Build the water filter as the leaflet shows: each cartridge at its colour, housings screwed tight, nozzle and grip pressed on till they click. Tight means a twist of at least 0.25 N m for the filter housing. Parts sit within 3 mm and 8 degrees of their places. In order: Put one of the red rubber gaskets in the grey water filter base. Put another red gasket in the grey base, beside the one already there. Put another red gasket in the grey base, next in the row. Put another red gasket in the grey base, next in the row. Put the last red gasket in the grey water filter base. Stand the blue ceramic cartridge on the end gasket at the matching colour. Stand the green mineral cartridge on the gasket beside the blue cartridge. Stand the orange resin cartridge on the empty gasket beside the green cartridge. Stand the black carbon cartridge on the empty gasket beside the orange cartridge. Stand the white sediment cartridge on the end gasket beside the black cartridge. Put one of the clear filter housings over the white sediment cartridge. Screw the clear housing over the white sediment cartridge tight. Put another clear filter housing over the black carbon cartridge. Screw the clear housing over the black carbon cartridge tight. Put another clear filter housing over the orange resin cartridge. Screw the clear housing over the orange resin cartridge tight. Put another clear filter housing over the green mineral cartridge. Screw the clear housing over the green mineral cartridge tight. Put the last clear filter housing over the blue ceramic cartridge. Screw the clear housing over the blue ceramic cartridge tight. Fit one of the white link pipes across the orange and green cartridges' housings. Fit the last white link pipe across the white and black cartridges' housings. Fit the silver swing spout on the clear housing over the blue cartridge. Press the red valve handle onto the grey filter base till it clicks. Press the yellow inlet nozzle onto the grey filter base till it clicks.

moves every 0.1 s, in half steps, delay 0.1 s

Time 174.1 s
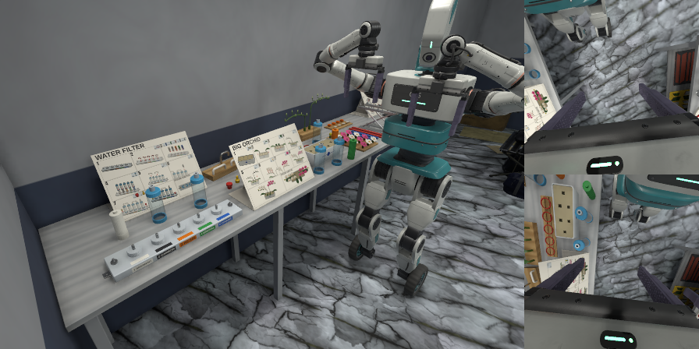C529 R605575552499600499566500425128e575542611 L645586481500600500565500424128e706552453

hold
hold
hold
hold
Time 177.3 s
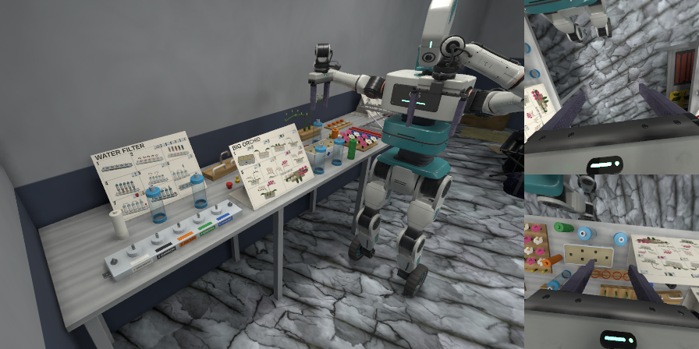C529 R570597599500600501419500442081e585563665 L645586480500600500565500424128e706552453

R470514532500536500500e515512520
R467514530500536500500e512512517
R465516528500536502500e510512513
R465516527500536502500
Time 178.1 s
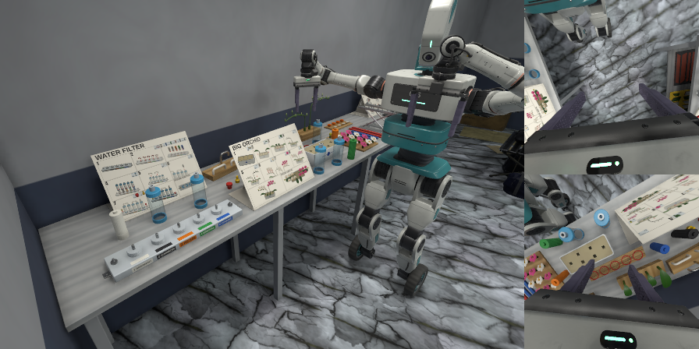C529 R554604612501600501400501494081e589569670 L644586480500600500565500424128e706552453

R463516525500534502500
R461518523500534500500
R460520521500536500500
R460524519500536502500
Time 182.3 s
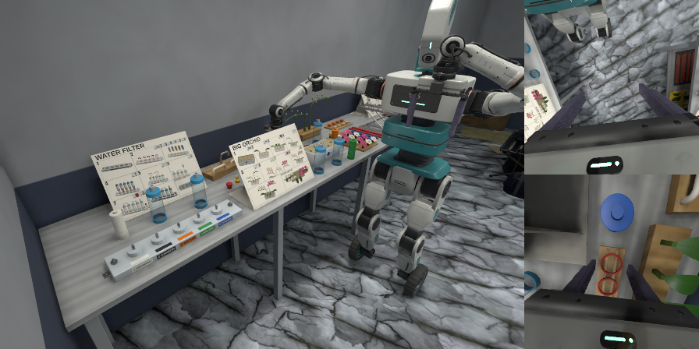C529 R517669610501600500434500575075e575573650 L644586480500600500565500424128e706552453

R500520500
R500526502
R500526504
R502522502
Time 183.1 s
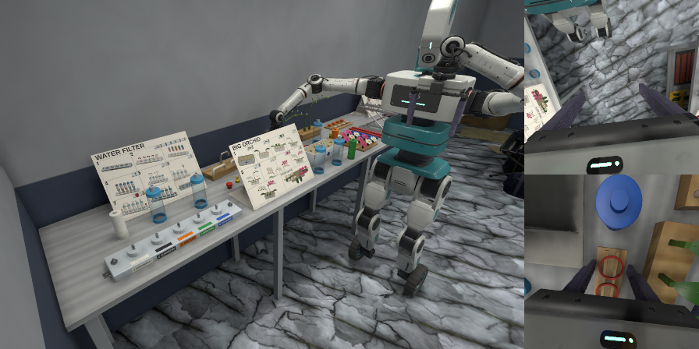C529 R517676611501600500434500575075e574575648 L644586480500600500565500424128e706552453

R500500500500500500497
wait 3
R500500500500500500497
R500500500500500500497
R500500500500500500497
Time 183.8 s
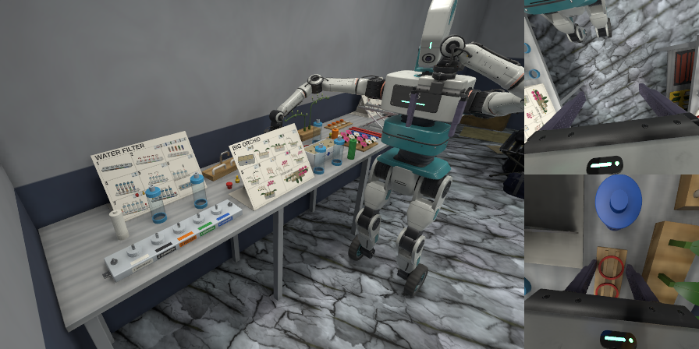C529 R517676611501600500434500575069e574575648 L644586480500600500565500424128e706552453

R500500500500500500497
R500500500500500500497
R500500500500500500497
R500500500500500500497
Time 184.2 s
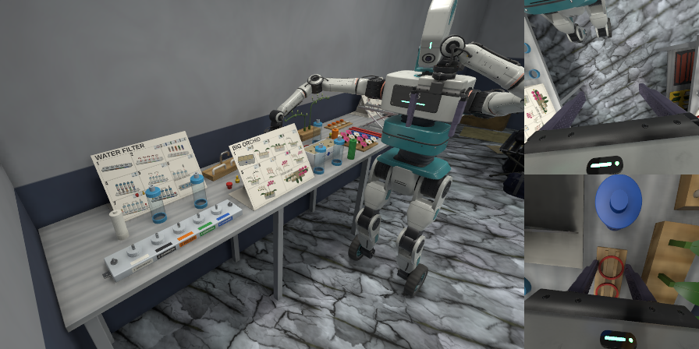C529 R517676611501600500434500575063e574575648 L644586480500600500565500424128e706552453

R500500500500500500497
R500500500500500500497
R500500500500500500497
R500500500500500500497
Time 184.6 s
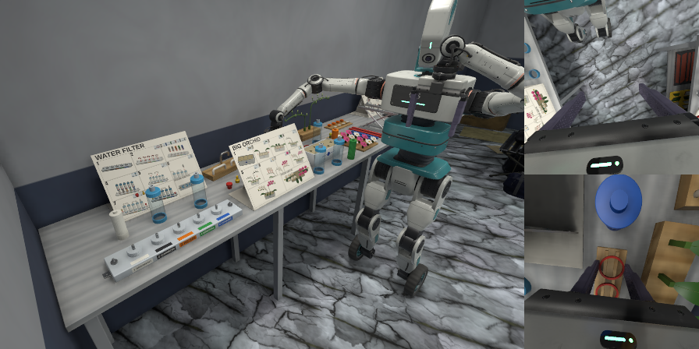C529 R517676611501600500434500575058e574575648 L644586480500600500565500424128e706552453

hold
R500500500500500500497
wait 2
R500480500e503500512
R502460500e506500519
R502446502
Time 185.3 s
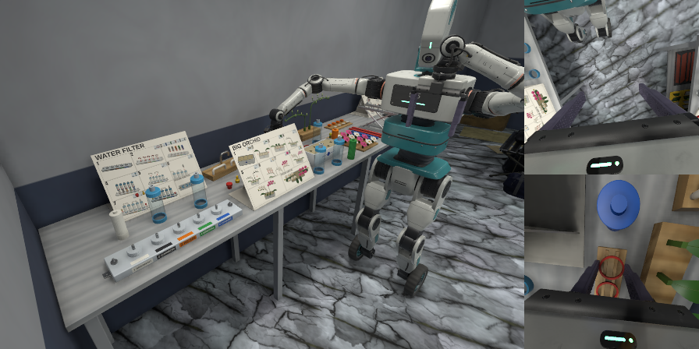C529 R517672611501600500434500575058e575575651 L644586480500600500565500424128e706552453

R500436502
R500424500
R502418500
R500414502
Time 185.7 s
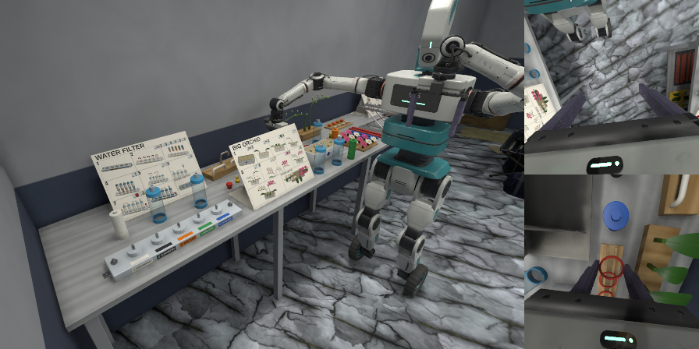C529 R518656611500600500434500575058e577572655 L644586480500600500565500424128e706552453

R500414500
R502414502
R504414503
R509414505
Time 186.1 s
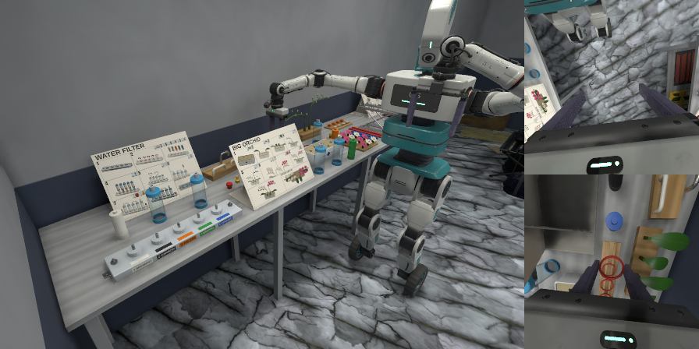C529 R518636612500600500434500575058e579569657 L644586480500600500565500424128e706552453

R513416506e504478503
R515416506e504474501
R516416502
R525420491
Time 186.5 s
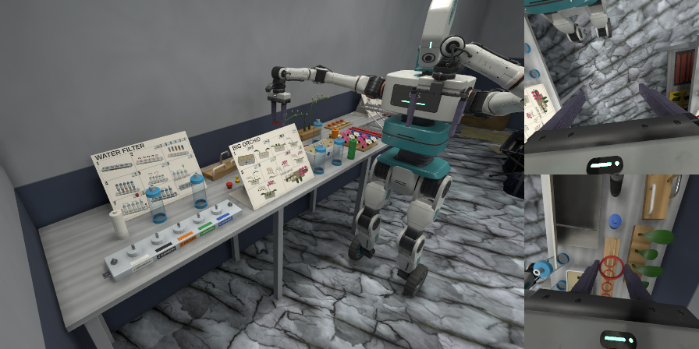C529 R521617613500600500434500575058e580564658 L645586480500600500565500424128e706552453

R534426478
R541442459
R547462444
R548482434
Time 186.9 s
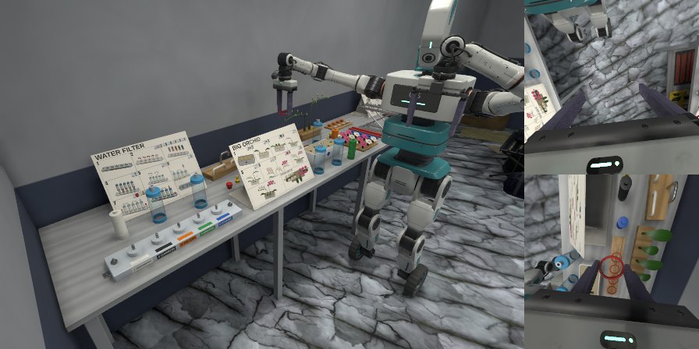C529 R530604604500600500434500575058e580561656 L645586480500600500565500424128e706552453

R547494428
R549500425e491480475
R551504427e491478475
R550512429
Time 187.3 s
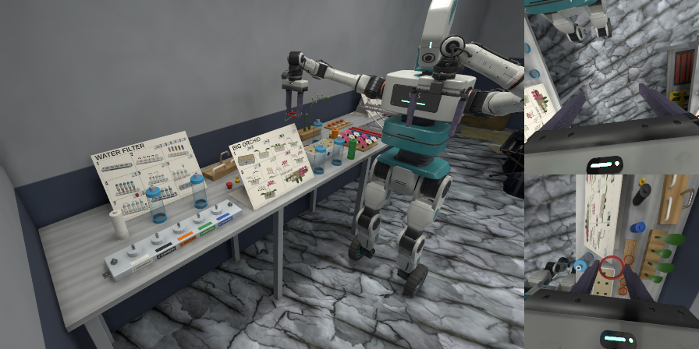C529 R541603588500600501434500575058e578557651 L644586480500600500565500424128e706552453

R544524432
R539536439
R532542448
R525542459
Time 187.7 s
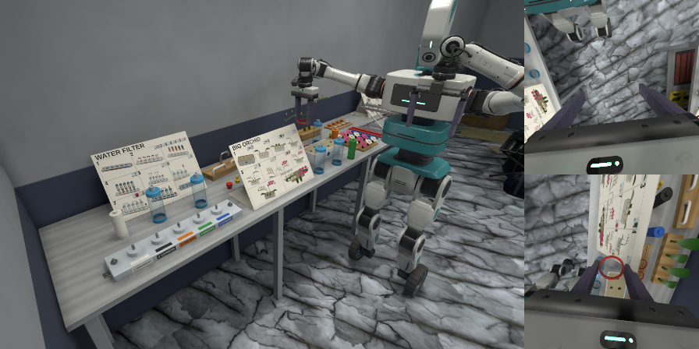C529 R550611574500600501434500575058e575556644 L644586480500600500565500424128e706552453

R520538467
R515528476
R512520482
R507512491
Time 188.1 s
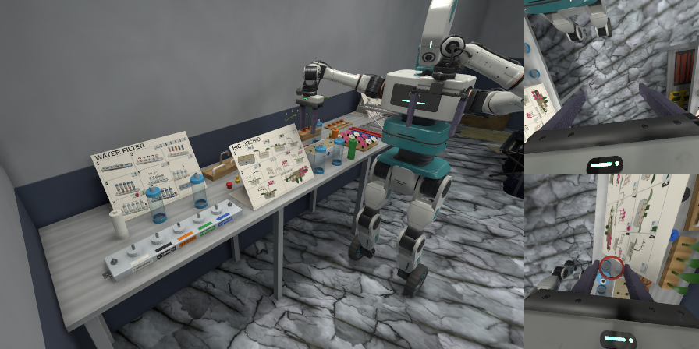C529 R554617569501600500434500575058e573557641 L644586480500600500565500424128e706552453

hold
hold
hold
hold
B503500500
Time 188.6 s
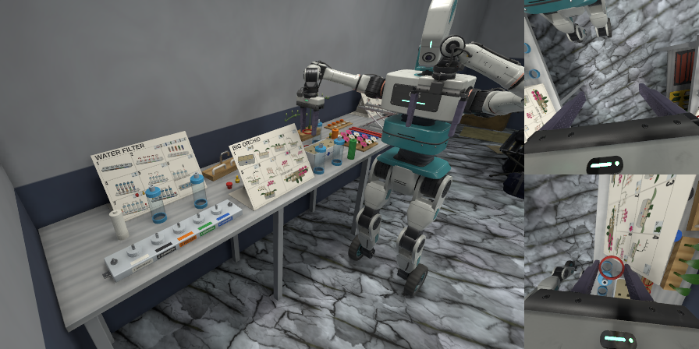C529 R554618568501600500434500575058e573557641 L644586480500600500565500424128e706552453

B508500500
R498500498 B513500500
B519500500
B524500500
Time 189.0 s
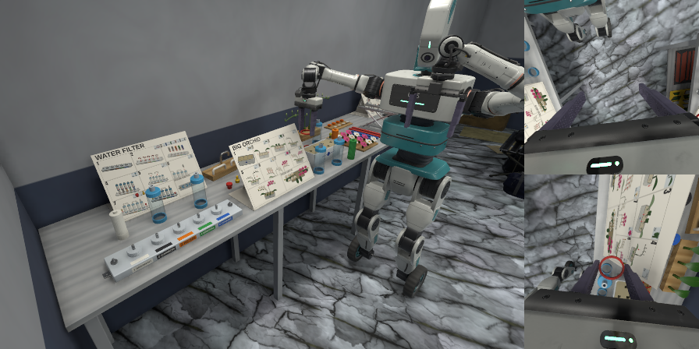C529 R550618565501600500434500575058e569557638 L641586477500600500565500424128e702552450

B529500500
B533500500
B538500500
B542500500
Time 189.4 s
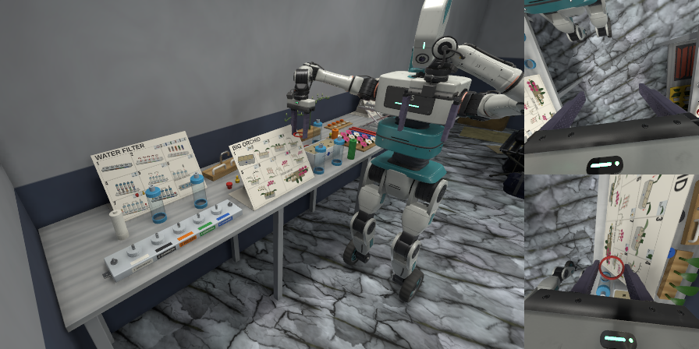C529 R539618555501600500434500575058e558557628 L629586467500600500565500424128e691552440

B547500500
B551500500
B554500500
B558500500
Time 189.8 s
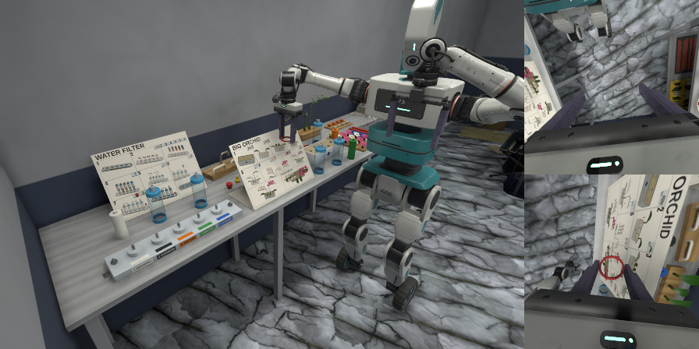C529 R522618540501600500434500575058e541557613 L612586452500600500565500424128e674552425

B561500500
B564500500
B566500500
B568500500
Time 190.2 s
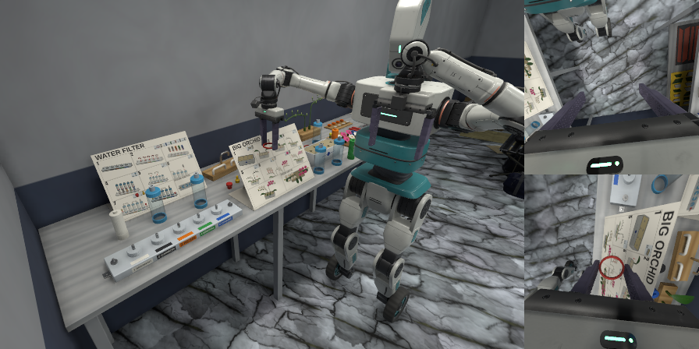C529 R500618522501600500434500575058e520557595 L591586434500600500565500424128e652552407

B569500500
B571500500
B572500500
B572500500
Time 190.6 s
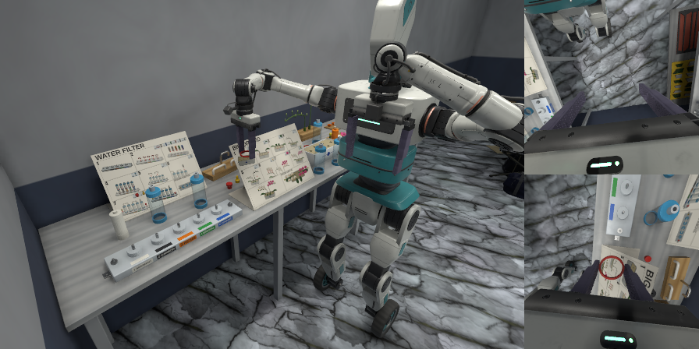C529 R476618501501600500434500575058e496557574 L567586413500600500565500424128e629552386

B572500500
B572500500
B571500500
B570500500
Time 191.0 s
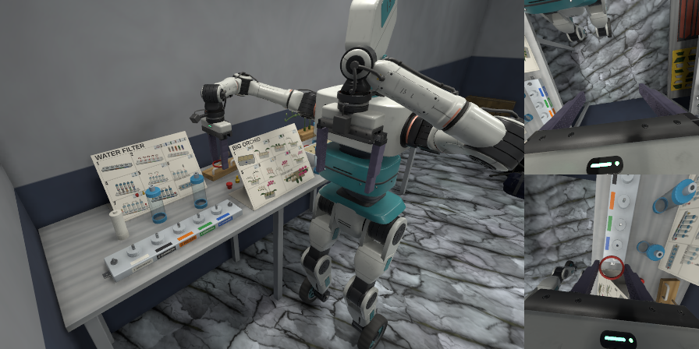C529 R452618480501600500434500575058e471557553 L543586392500600500565500424128e604552365

B569500500
B567500500
B565500500
B562500500
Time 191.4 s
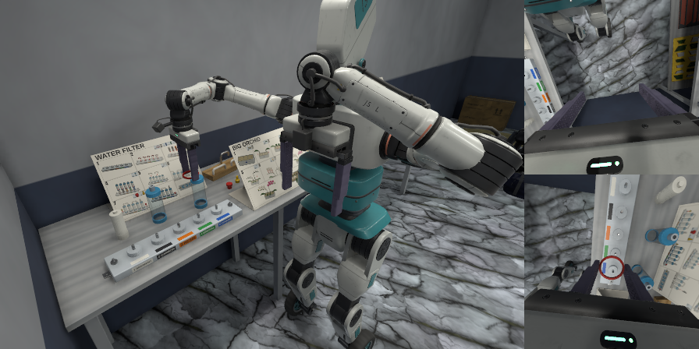C529 R429618460501600500434500575058e449557533 L520586372500600500565500424128e581552345

B559500500
B556500500
B552500500
B548500500
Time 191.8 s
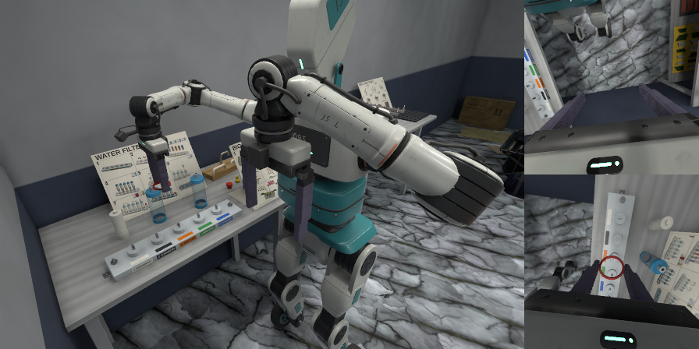C529 R410618443501600500434500575058e429557517 L501586356500600500565500424128e562552329

B544500500
B540500500
B536500500
B531500500
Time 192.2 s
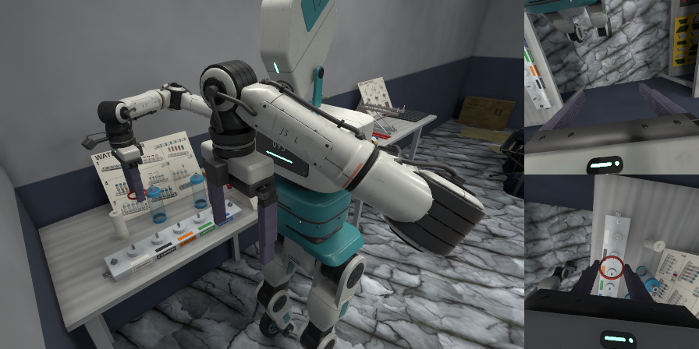C529 R396618432501600500434500575058e416557505 L487586344500600500565500424128e548552317

B525500500
B520500500
B515500500
B510500500
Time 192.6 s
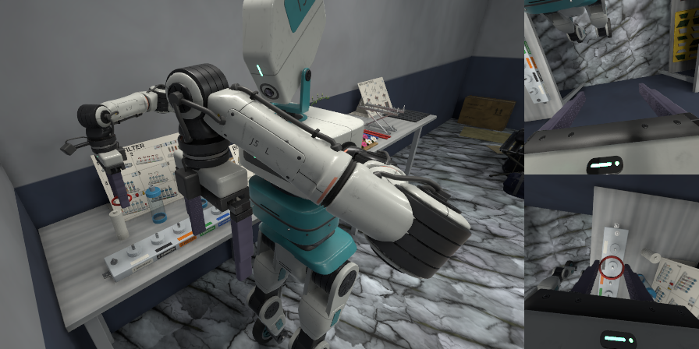C529 R389618425501600500434500575058e409557498 L480586337500600500565500424128e541552310

B505500500
hold
hold
hold
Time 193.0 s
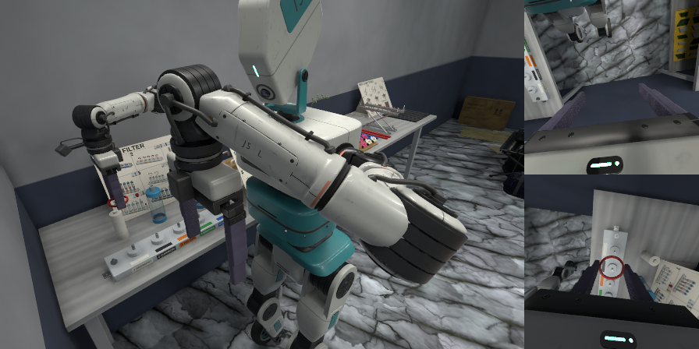C529 R388618425501600500434500575058e408557498 L479586337500600500565500424128e540552310

hold
R498518502
R497538504
R495554505
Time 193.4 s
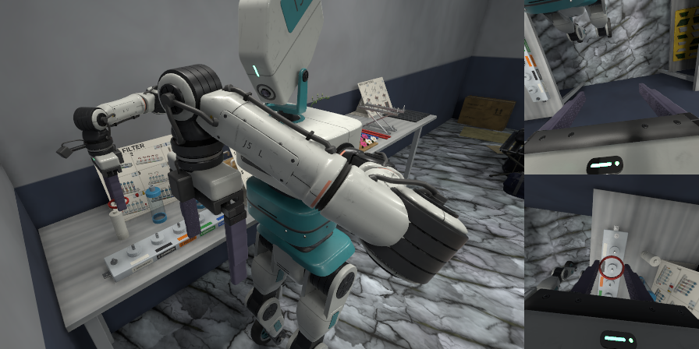C529 R388622425501600500434500575058e407558498 L479586337500600500565500424128e540552310

R495564505500498500500
R493574507
R493582509
R495586509
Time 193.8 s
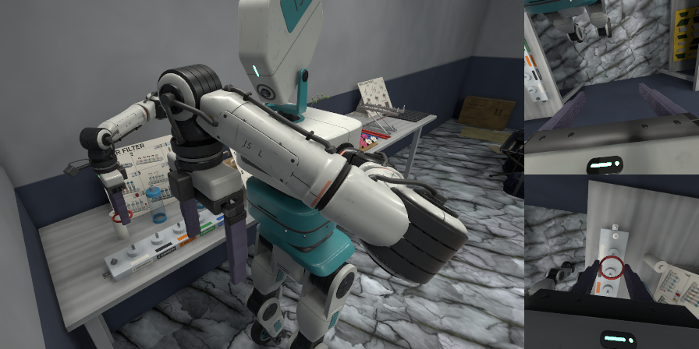C529 R386638427501600501433500574058e407564499 L479586337500600500565500424128e540552310

R495584507e496520497
R497580504e495516493
R498574500
R500566500
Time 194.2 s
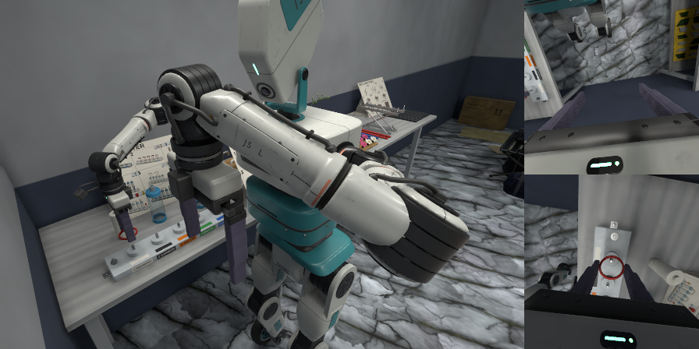C529 R386656427501600501433500574058e405569497 L479586337500600500565500424128e541552309

R500554498
R500540498
R500530500
R500516500
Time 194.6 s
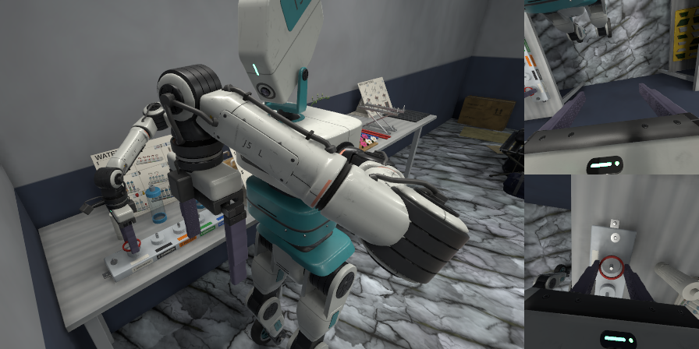C529 R386666427501600501433500574058e405572495 L479586337500600500565500424128e541552309

R500504500
hold
hold
R500504500
R502508502
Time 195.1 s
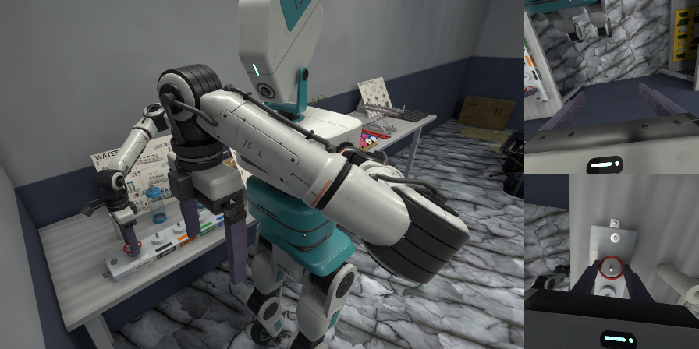C529 R386667427501600500433500574058e405572495 L479586337500600500565500424128e541552309

R502510502
R502512502
R500512500
R500510500
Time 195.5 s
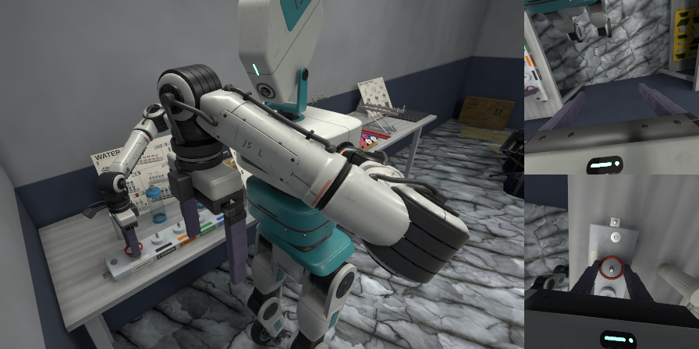C529 R386669428501600500433500575058e404573495 L479586337500600500565500424128e541552309

R500510500
R500510500
R500506500
hold
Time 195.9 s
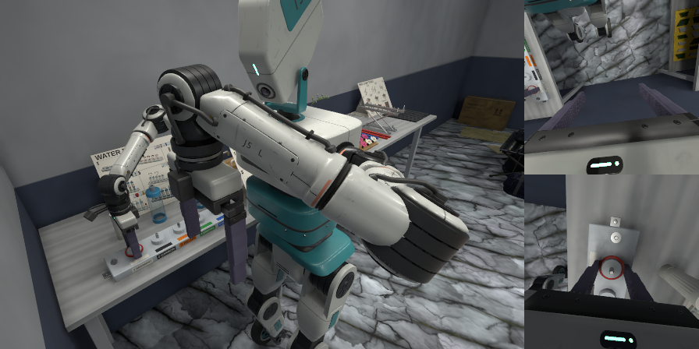C529 R386671428501600500433500574058e404574495 L479586337500600500565500424128e541552309

hold
R500500500500498500516
hold
hold
hold
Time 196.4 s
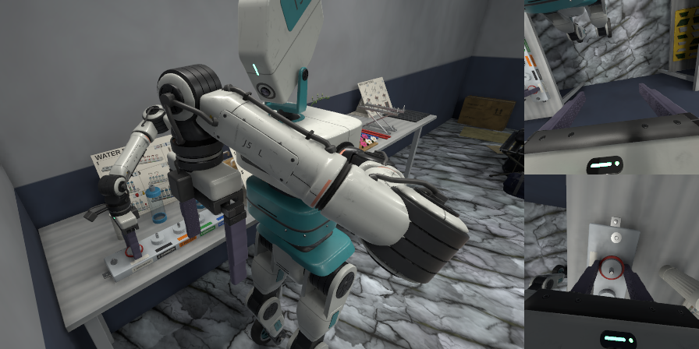C529 R386671428501600500433500574074e404574495 L479586337500600500565500424128e541552309

hold
hold
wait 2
R500482500
R500462502
